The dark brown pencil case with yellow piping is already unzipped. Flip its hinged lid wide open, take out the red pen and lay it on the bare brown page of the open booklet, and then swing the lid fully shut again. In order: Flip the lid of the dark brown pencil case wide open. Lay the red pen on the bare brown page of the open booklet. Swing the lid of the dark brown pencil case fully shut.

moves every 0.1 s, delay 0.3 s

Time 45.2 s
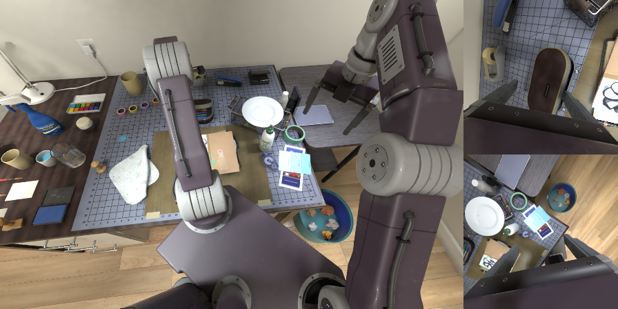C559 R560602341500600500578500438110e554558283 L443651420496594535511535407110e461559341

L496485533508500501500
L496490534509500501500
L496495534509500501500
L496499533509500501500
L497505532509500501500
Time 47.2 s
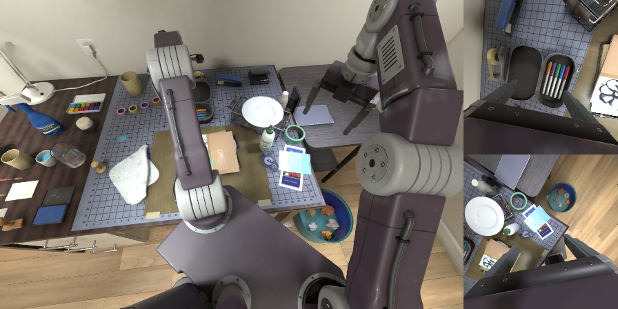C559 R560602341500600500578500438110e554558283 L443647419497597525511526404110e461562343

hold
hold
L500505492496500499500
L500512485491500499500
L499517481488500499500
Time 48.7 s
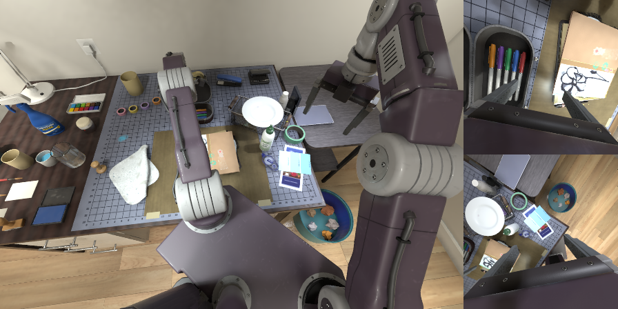C559 R560602341500600500578500438110e555558282 L444670395503597475511475404110e458583354

hold
hold
L501500499
L501501499499500500500
L501502499
L500502499
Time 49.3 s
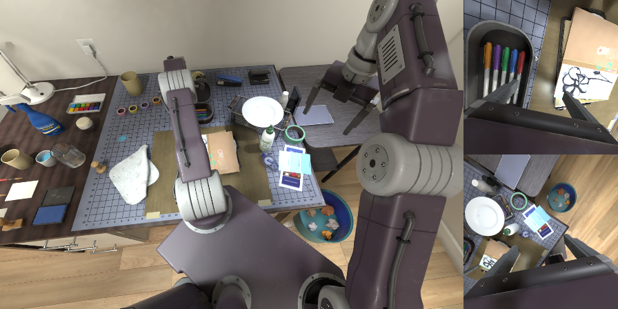C559 R560602341500600500578500438110e555558282 L444673395503597475511475404110e458584354

L500502499
L500501498
L500501498
L500501499
L500501499
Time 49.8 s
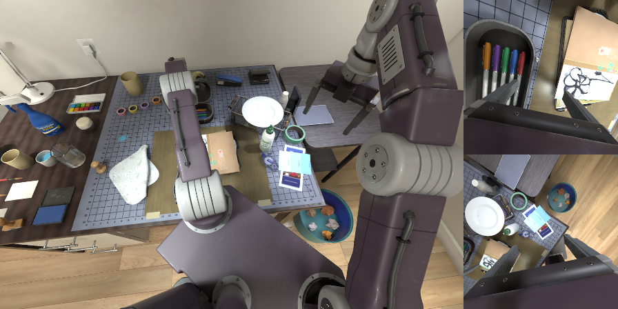C559 R560602341500600500578500438110e555558282 L444674395503597474511474404110e458586355

L500502499
L500499499
hold
hold
hold
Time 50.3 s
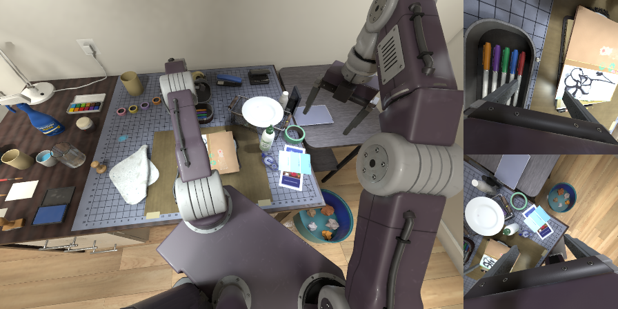C559 R560602341500600500578500438110e554558283 L444675395503597475511475404110e458586355

hold
hold
L500499499
L500498501
L500499503
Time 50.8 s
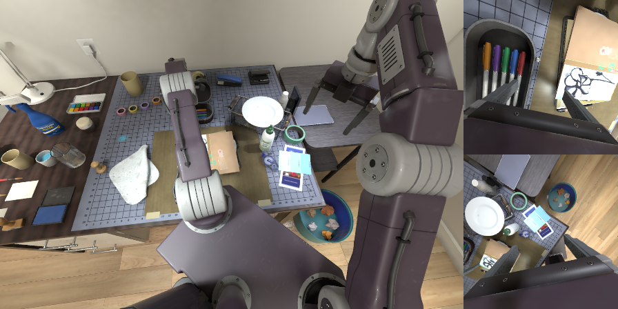C559 R560602341500600500578500438110e554558282 L444674395503597475511474404110e458586355

L500499504
L500499504
L500499503
L500496501
L500491499501500500500
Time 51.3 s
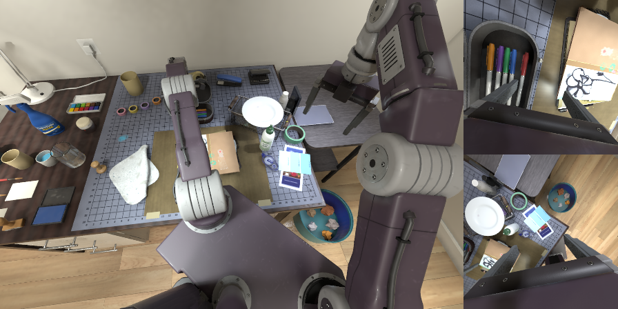C559 R560602341500600500578500438110e555558282 L444674397503597474511474404110e458589355

L500486497505500501500
L500483495509500501500
L501483493511500501500
L501486493511500501500
L501491495507500501500
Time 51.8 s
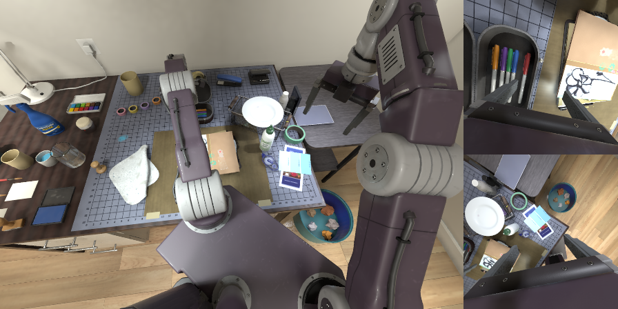C559 R560602341500600500578500438110e555558282 L444671397502598479511479403110e458585354

hold
L500499499
hold
L500499500500500500460
L500500506500500500460
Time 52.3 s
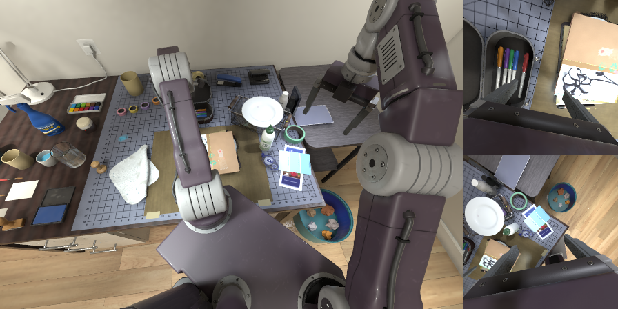C559 R560602341500600500578500438110e554558283 L444666396501600492511491401110e459569347

L499502514500501500460
L498503520501501500460
L497504522501500500460
L497503520501500500470
L498502517
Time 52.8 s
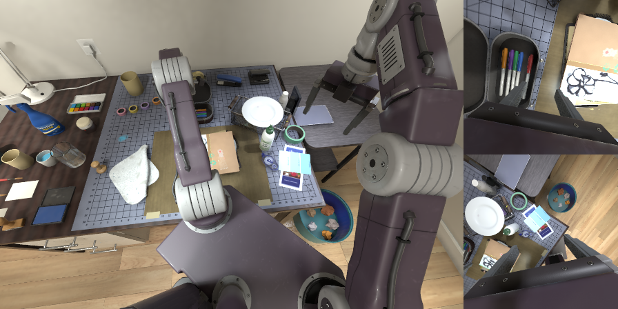C559 R560602341500600500578500438110e554558283 L443667400501600491511491401056e459572349

L499501510
hold
hold
hold
L500498499501500500500
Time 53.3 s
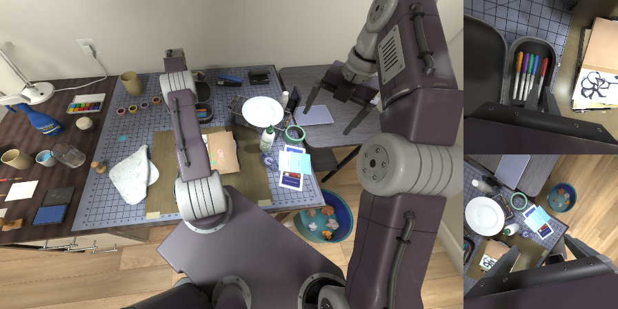C559 R560602341500600500578500438110e555557282 L442669409501600492510492401014e458585354

L500499499
L500503499
L500509498
L500513498
L500514498
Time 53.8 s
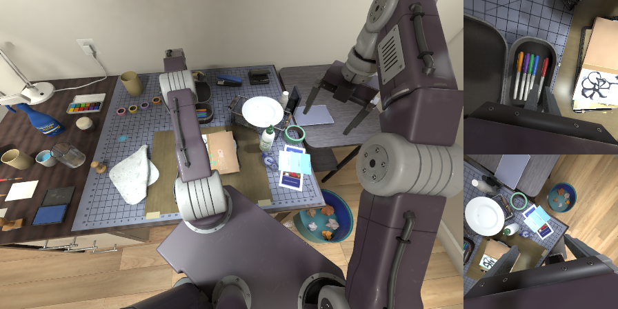C559 R560602341500600500578500438110e555558282 L442669409501600493510493401014e458585354

L500513497
L501510496
L501508497
L500506499
L500505499
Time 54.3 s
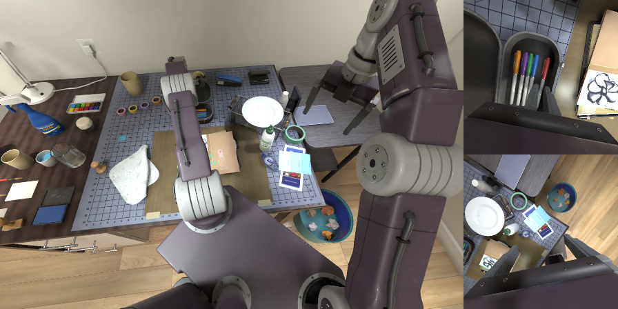C559 R560602341500600500578500438110e555558282 L442676408501600492510492401014e458588355

L500504499
hold
L500500498
hold
hold
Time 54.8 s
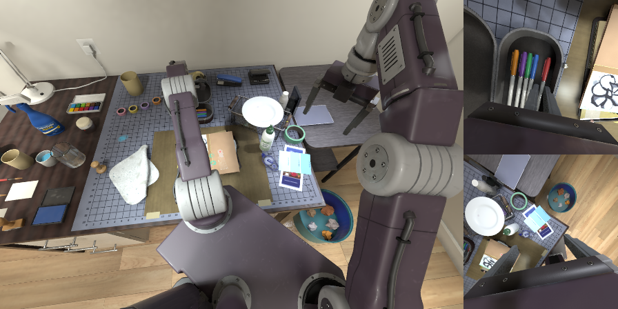C559 R560602341500600500578500438110e555558282 L442680408501600492510492401014e458589355

hold
L500499499500500500486
hold
hold
hold
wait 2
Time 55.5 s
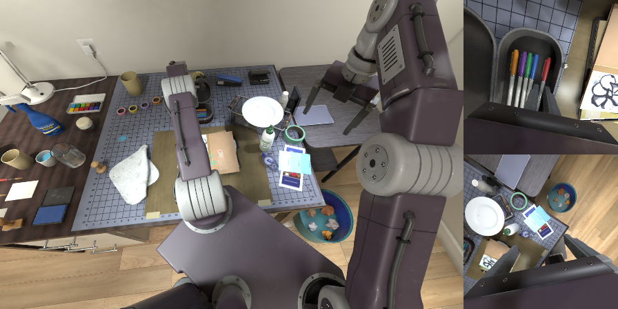C559 R560602341500600500578500438110e554558282 L442680408501600493510492401013e457590356

L500495499
L500489500
L500480501502500500500
L500471501504500500500
L500469500505500500500
L501475500504500500500
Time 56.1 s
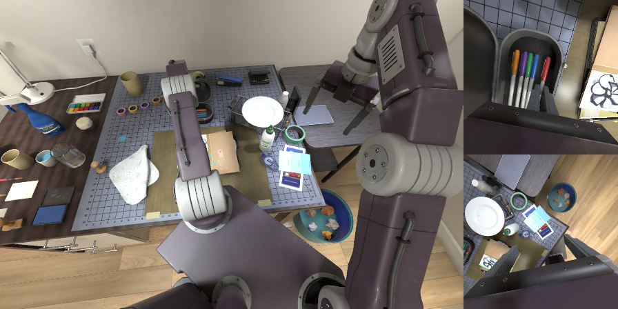C559 R560602341500600500578500438110e555558282 L442678408501600493510492401008e458589355

L501484500
hold
L500498499
hold
L500499498501500501500
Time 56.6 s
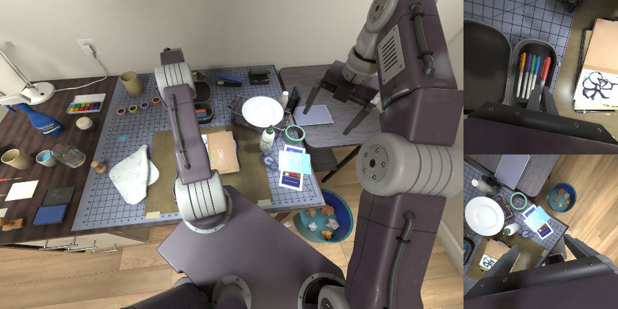C559 R560602341500600500578500438110e554558283 L442666410501600499510499401008e458578352

hold
hold
hold
L506495492500495500500
L513492483500490500500
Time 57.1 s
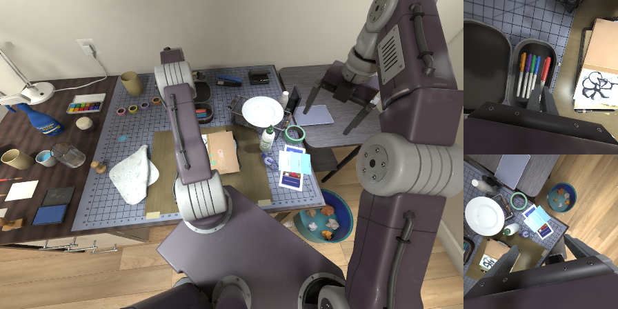C559 R560602341500600500578500438110e555558282 L442666409500600500510500401008e458577351

L519491475500485500500
L522492471500483499500
L523495470499482499500
L523498470499481500500
L523499470499481500500
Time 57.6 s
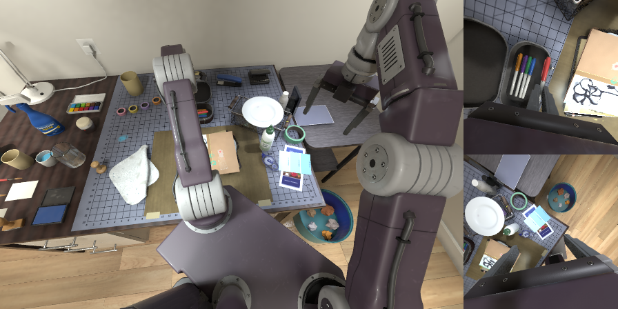C559 R560602341500600500578500438110e555558282 L447664404500600500524500403008e461568347

L523498470499482499500
L523498470499482499500
L522499470499481500500
L522499471499481500500
L523498471499482499500
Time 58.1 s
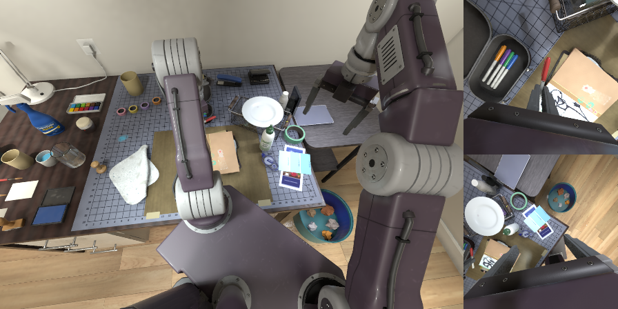C559 R560602341500600500578500438110e554558283 L459662388500600500555500417008e468555338

L523498471499482499500
L522499471500482500500
L522501472500482500500
L521503474499482499500
L518509477499481499500
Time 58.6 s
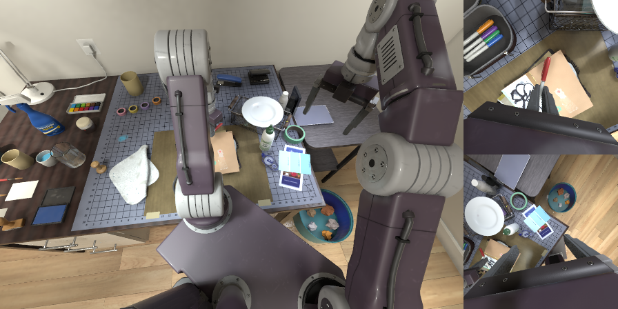C559 R560602341500600500578500438110e554558283 L471662373500600500581500441008e474548330

L514515481500482499500
L509523487500484500500
L505526492500486500500
L503521496
L501512498500498499500
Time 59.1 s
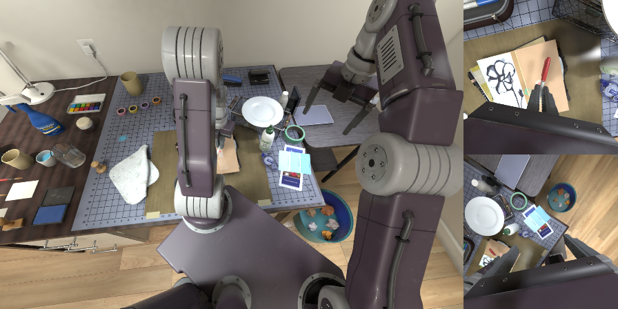C559 R560602341500600500578500438110e554558283 L481667361500600500596500471008e479545326

L500504499
hold
hold
hold
L500499499500500500540
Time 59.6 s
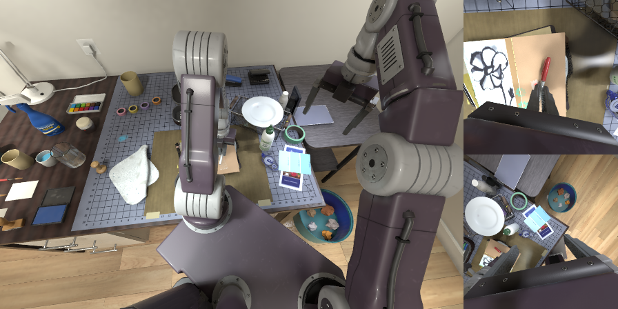C559 R560602341500600500578500438110e554558283 L483676359501600499599499484008e480550333

L500499499500500500540
L500499499501500500540
L500499499501500501540
L501499499500500501540
L501499499500500500540
L500499499500500500540
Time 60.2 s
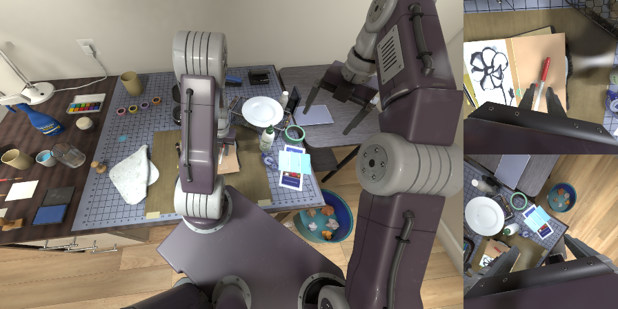C559 R560602341500600500578500438110e554558283 L483676359501600500599499484043e480550333

L499499499500500500540
L500499499500500500540
L500499498500500500522
hold
hold
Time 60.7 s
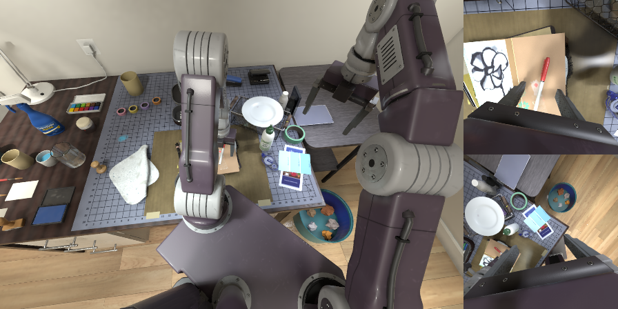C559 R560602341500600500578500438110e554558283 L483676359500600499599500484088e480550333

L500498500
L500491501
L499481505501499500500
L497471515502497500500
L494465526503496501500
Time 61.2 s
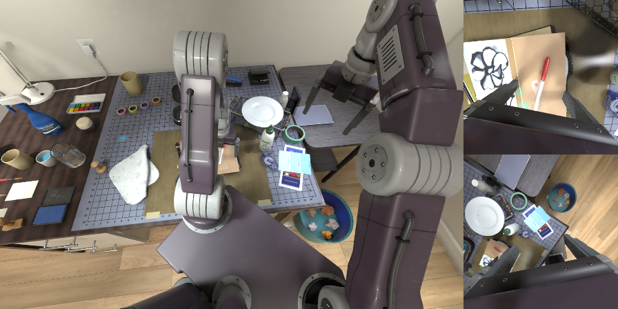C559 R560602341500600500578500438110e554558283 L483676359500600499599500484110e480550333

L491467536505494502500
L489473542507492503500
L488482547508489503500
L487488550510488504500
L487492552511487505500
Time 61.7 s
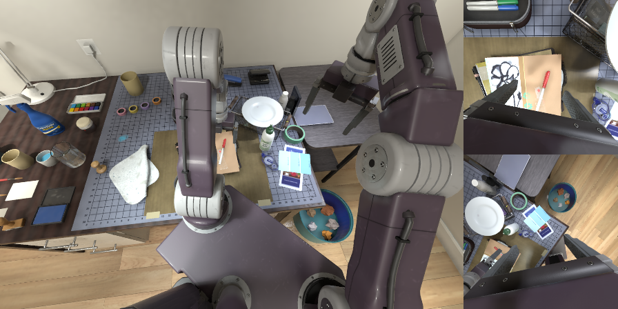C559 R560602341500600500578500438110e554558283 L480661370499600504599502490110e478545326

L487494552512486505500
L487495551512486504500
L487496549512487504500
L488497544512487505500
L489498540512486505500
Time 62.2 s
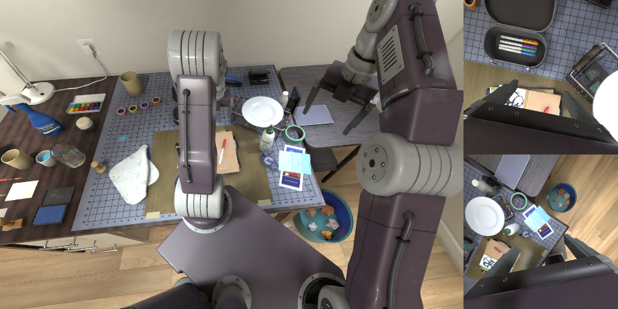C559 R560602341500600500578500438110e554558283 L473655397489598519599508513110e478550333

L490498536513486505500
L491499534513487505500
L491500531512487504500
L491501529512487504500
L492501528512487505500
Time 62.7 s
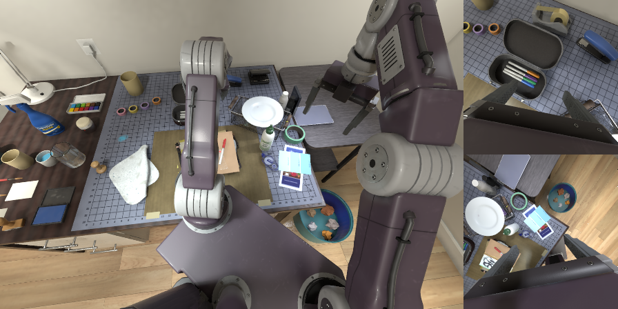C559 R560602341500600500578500438110e554558282 L467654420475591533591511540110e480560342

L492501527512487505500
L493500524511488504500
L495500519510490503500
L497500511506494502500
hold
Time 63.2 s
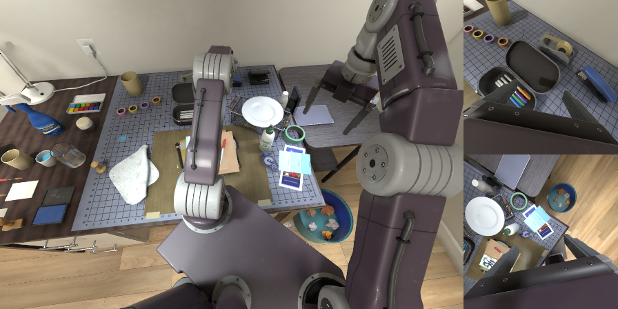C559 R560602341500600500578500438110e554558282 L462655436458580542577507563110e483571350

hold
hold
L495507504
L490515509
L487520512
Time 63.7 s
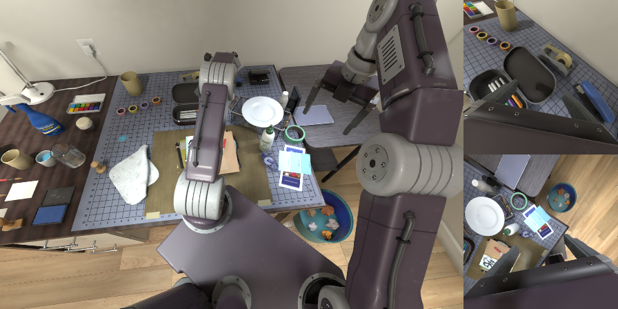C559 R560602341500600500578500438110e554557282 L460655442452576544571503571110e485578353

L486521512
L487518509
L489514506
L491507502502500500500
L493502497502498499500
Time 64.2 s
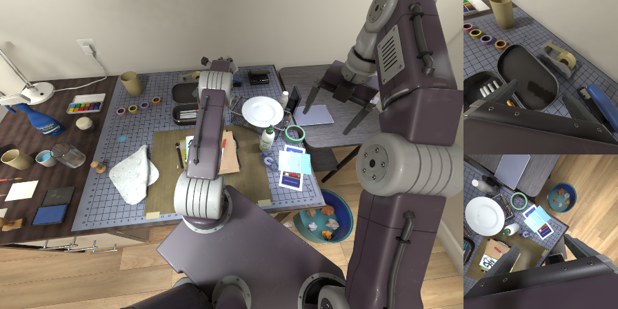C559 R560602341500600500578500438110e554558282 L455664447452576544571504571110e482588357

L497496493504494497500
L501493490506491495500
L504490488508489493500
L505488485508487492500
L506487482507487492500
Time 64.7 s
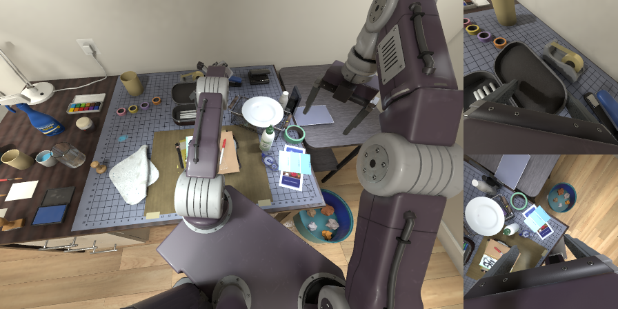C559 R560602341500600500578500438110e554557282 L450668447451575544568500574110e480591358

L506486479507487491500
L506485476506487491500
L506486473504487490500
L506487470503488490500
L506489467502489490500
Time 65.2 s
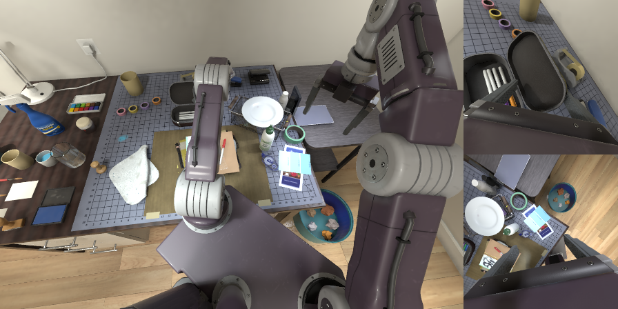C559 R560602341500600500578500438110e554558282 L453662440452576545548480585110e481578354

L506491465499490489500
L505494464496491488500
L505496466492494488500
L504499468489497488500
L502502470488499487500
